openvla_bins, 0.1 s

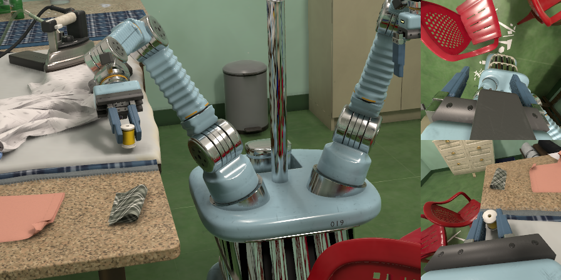R -163 -13 1393, 29 75 -60, -95 16 -26, 26. L 462 -158 1538, 6 93 35, -98 12 -15, 94. Camera 1369, -6 -93 -35

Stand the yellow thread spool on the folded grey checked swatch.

129 130 112 128 133 130 0 128 128 128 128 128 128 255
